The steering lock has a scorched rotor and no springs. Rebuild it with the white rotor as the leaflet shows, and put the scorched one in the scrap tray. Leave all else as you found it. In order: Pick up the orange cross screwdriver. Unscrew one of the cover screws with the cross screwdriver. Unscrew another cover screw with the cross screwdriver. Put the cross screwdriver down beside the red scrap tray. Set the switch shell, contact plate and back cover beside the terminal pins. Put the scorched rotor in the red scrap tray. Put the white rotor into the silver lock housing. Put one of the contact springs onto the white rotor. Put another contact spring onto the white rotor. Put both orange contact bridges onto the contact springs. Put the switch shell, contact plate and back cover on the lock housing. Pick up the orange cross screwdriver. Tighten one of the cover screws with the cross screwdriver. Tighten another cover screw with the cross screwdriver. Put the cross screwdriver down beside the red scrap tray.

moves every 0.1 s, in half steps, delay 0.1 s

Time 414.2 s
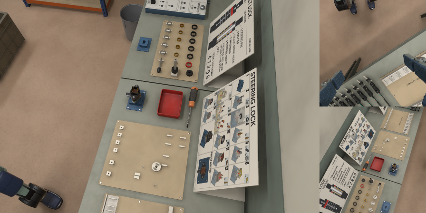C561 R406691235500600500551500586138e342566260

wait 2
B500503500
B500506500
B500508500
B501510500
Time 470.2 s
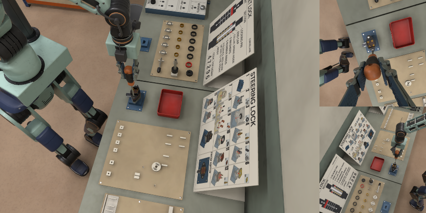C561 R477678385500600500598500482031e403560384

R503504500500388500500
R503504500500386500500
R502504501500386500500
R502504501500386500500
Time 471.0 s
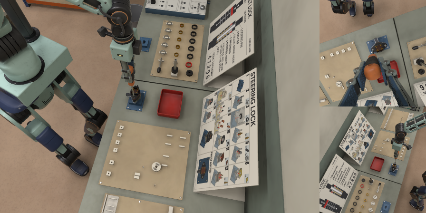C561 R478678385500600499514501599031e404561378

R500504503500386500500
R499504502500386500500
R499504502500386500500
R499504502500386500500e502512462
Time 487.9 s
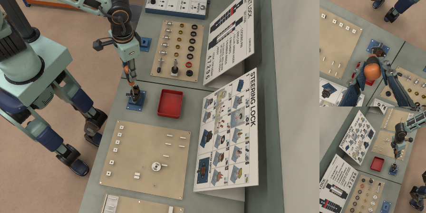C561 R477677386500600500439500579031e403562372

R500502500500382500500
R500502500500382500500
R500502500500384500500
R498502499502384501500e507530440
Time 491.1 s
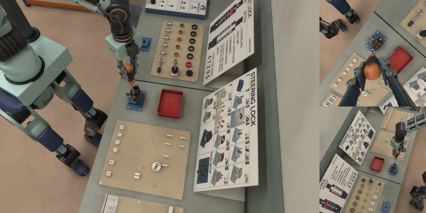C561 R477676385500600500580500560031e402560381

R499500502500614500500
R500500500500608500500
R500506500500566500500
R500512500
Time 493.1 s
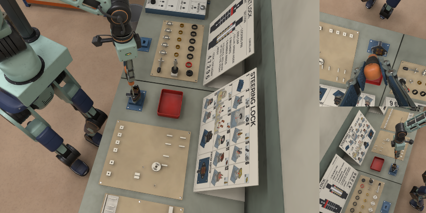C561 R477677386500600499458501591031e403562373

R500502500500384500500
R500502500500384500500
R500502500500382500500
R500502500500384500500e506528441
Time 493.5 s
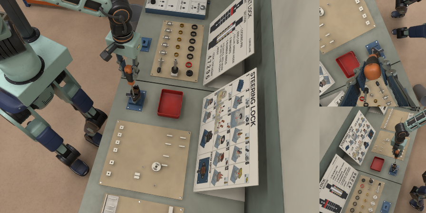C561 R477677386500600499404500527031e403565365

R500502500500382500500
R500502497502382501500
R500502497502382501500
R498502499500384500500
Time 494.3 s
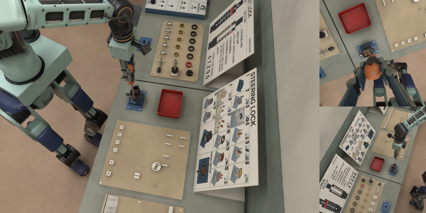C561 R477677386500600500476500403031e407578342

R499496502500508500500
R500500500500548500500
R500500500500590500500
R500498500500610500500
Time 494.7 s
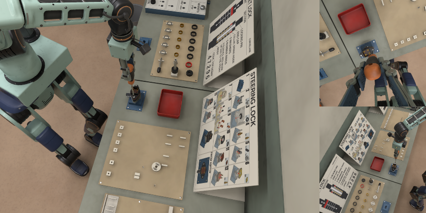C561 R477676386500600500462500407031e406576345

R502498501500616500500
R500500500500616500500e492468554
R500500500500614500500
R500500500500612500500
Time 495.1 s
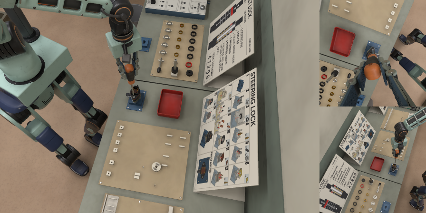C561 R477676386500600500405500468031e403568357

R500498500500614500500
R501498498500614500500
R501500498500616500500
R500500500499614502500e501492530
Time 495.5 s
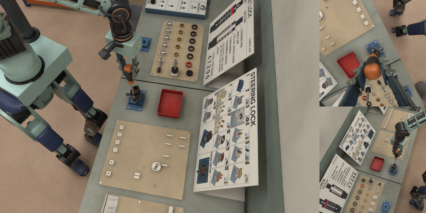C561 R477675386500600500414500552031e402563368

R500500500499612502500
R498500499500612500500
R498498499500614500500
R500498500500614500500
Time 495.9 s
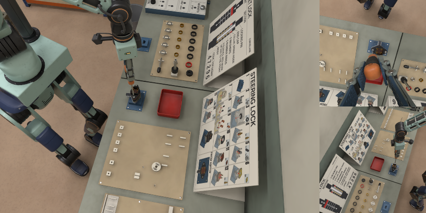C561 R477676385500600500484500599031e402561375

R500500500500614500500
R500500500500612500500
R498500499500614500500
R498500499500616500500
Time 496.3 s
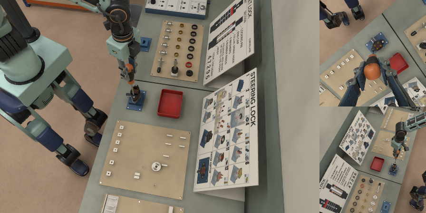C561 R477676385500600500564500577031e402560380

R499500502500614500500
R500498500499614502500e502500507
R500500500500608500500
R500508500500566500500
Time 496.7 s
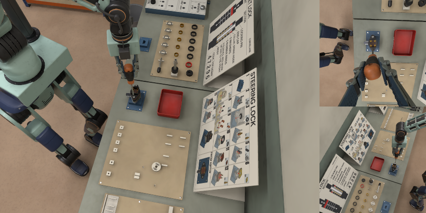C561 R477675385500600500600500500031e402560383

R499512502500522500500
R500510500500504500500
hold
R500504500
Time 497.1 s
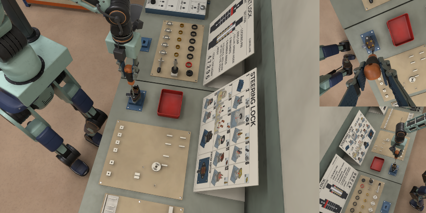C561 R477677385500600500596500470031e403560383

hold
R500504500500492500500
R500504500500452500500
R500504500500408500500
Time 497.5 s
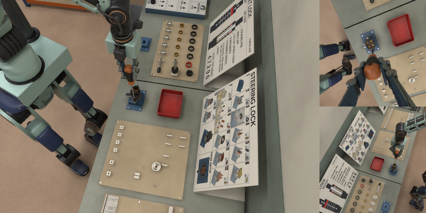C561 R477677386500600500597500477031e403560383

R500504500500388500500
R500504500500384500500
R500504500500384500500e501504477
R500504500500382500500
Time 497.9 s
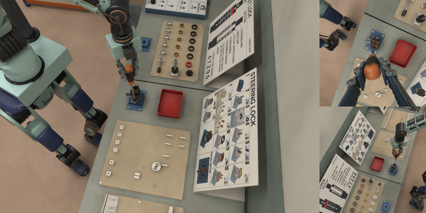C561 R477677386500600500583500555031e403560381

R500504497500382500500
R501504498500382500500
R501504498500382500500
R500502500500384500500e503508469
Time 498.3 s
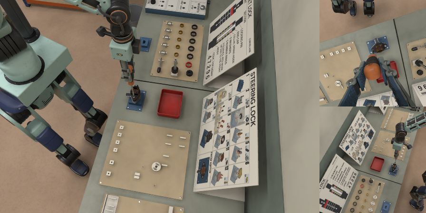C561 R477677385500600500512500599031e403561377

R500502500500382500500
R500504500500382500500
R500502500500382500500
R500502500500382500500e504518456
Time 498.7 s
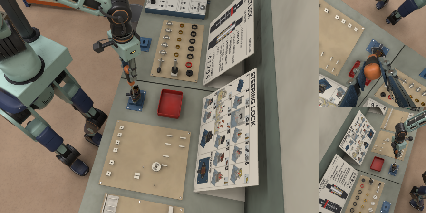C561 R477677386500600500431500572031e403563370

R500502500500386500500
R501502498500384500500
R501502498500384500500
R500502500500384500500e510534437
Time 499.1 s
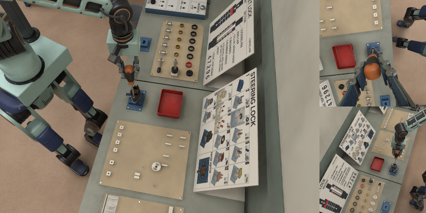C561 R477677386500600499400500494031e404566361

R500502500500382500500
R498502499502382501500
R500502497502384501500
R500502497502390501500
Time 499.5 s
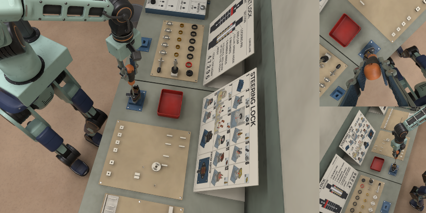C561 R477677386500600499440499420031e406574348

R500494497502430501500
R500488500500476500500
hold
R500496500500508500500
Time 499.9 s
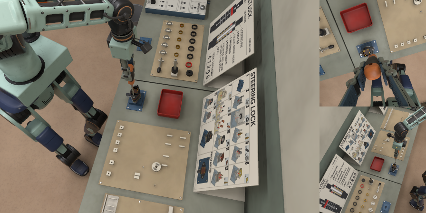C561 R477675386500600500477500403031e407580341

R501500498500548500500
R500500500500592500500
R499498502500612500500
R500498500500614500500
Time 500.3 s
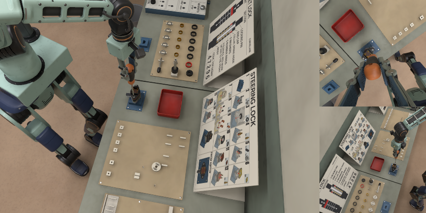C561 R477675386500600500435500424031e405575346

R501500498500612500500e491468553
R501500498500614500500
R500498500500614500500
R500498500500614500500
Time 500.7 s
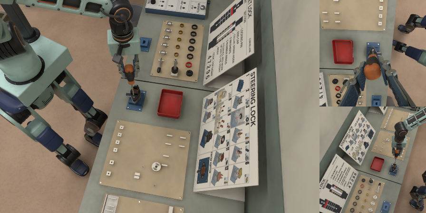C561 R477675385500600500400500500031e403567358

R500500500499614502500
R498500499499614502500e498486538
R500500500500616500500
R498500499500614500500
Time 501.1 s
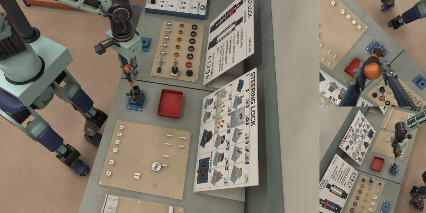C561 R477675385500600500435500576031e402563369

R500498500500614500500
R500498500500614500500
R500500500500614500500
R498500499500614500500
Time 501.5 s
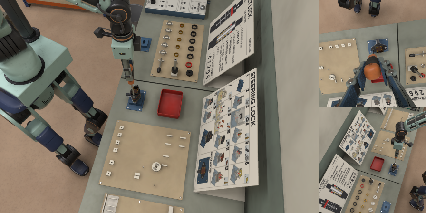C561 R477675385500600500515500599031e402561376

R499500502499616502500
R499500502499614502500e501498511
R500500500498614499500
R498500499500614500500
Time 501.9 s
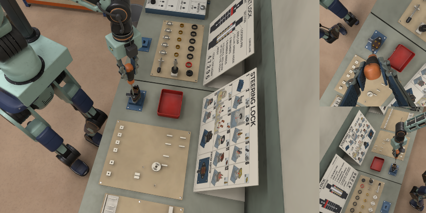C561 R477675385500600500586501551031e402560380

R499498502500612500500
R502500501500608500500
R500506500500566500500
R500512500500522500500
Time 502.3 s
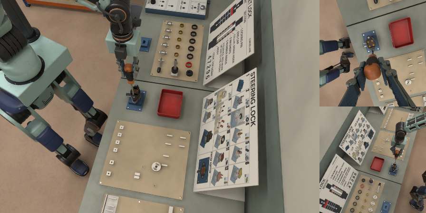C561 R477676386500600500597500475031e402560383

R500510500
hold
hold
R500504500500452500500
R500504500500404500500
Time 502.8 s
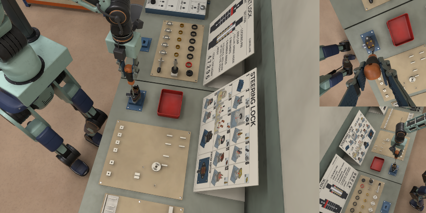C561 R477677386500600500596500470031e403560383

R498504499500386500500e500502479
R498504499500386500500
R500504497500386500500
R501504498500384500500
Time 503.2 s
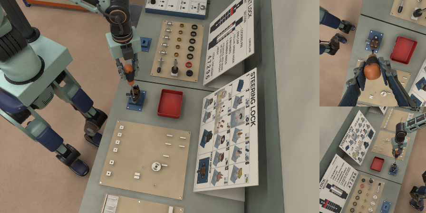C561 R477677386500600500589500545031e403560380

R501504498500386500500
R500504500500384500500
R500502500500384500500e502508470
R500502500500386500500
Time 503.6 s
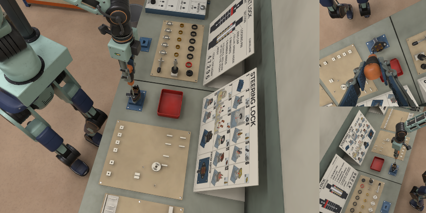C561 R477677385500600500524500597031e403561377

R501502498500386500500
R500502500500384500500
R500502500500384500500e505514457
R500502500500384500500
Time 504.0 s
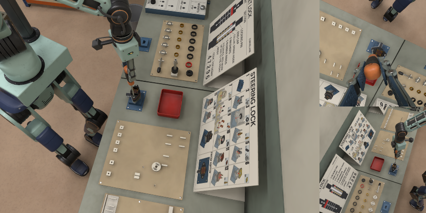C561 R477677385500600500443500582031e403563370

R501502498500384500500
R500502500500384500500
R500502500500384500500e509532441
R501502498500392500500
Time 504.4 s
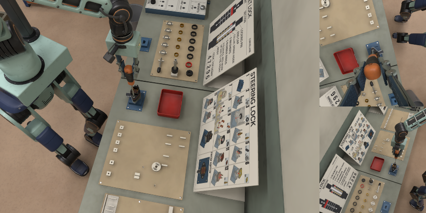C561 R477677386500600499401500511031e403566361

R501502498502432501500
hold
R500502500500494500500
hold
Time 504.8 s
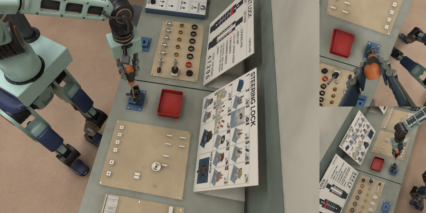C561 R477677385500600500408500461031e405571353

R500500500500500500500
R500490500500508500500
R503476500500514500500
R523460498494516500500
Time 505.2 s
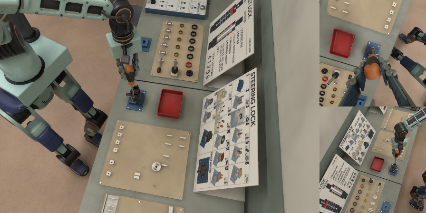C561 R477676385500600500407500463031e404570353

R545456497487516502500
R575472493480518504500
R596492488478520504500
R605512486476522503500
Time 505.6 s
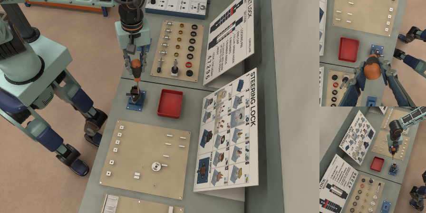C561 R487668385498600491403496475031e412571358

R604524484474524499500e610562532
R601536484473522498500
R597544483474522496500
R594554486474522496500
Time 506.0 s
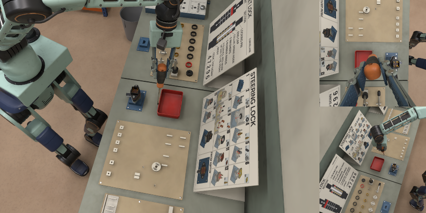C561 R509672381492596474401490494031e436584366

R590562488474520493500
R580570490474518493500
R572578494475518492506
R559588499475516492500
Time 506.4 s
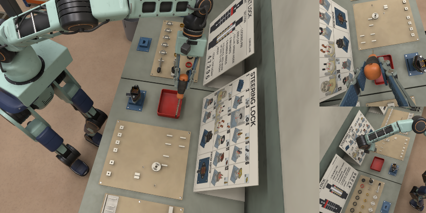C561 R528685379488590459401493512031e455604379

R546592508481514491500
R532582530504508490500
R521568552528502490500
R514566557540500490500e501514459
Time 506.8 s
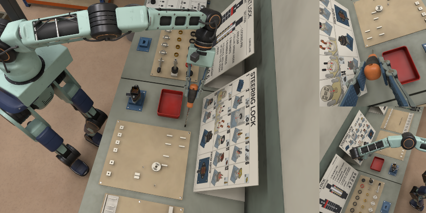C561 R539704382488586451403500523032e464624392

R514574552540500490500
R511582542540500490500
R508578531540500490500
R504566520533500492500
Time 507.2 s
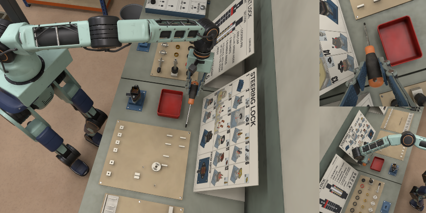C561 R542719393494597477403500523032e465628384

R504550511527500494500
R502540507520500496500
R500530503514500496500
R500516500
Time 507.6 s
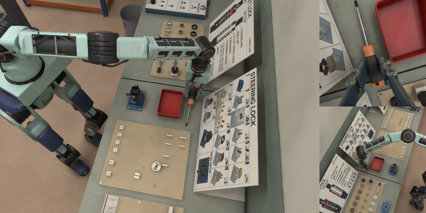C561 R542731396499600496403499523032e464633375

hold
hold
R500508500500500500514
R500508500500500500509
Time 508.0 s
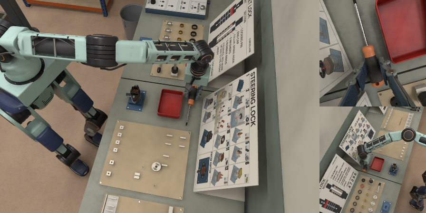C561 R542732396500600500403500524031e463633373

hold
hold
hold
hold
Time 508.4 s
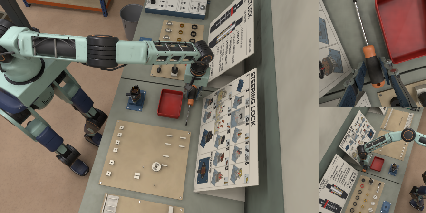C561 R542733396500600500403500524040e463633373

R498488499
R498466499
R493438499500498500520e489462485
R477420499e480442472
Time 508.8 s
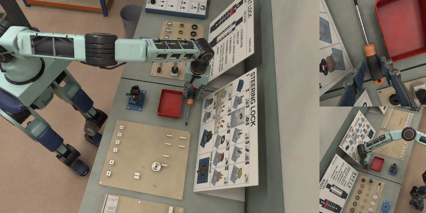C561 R542728396500600499403500523040e463631372

R454418498500496500500
R429428496
R412446495502496501500
R402458494502496501500
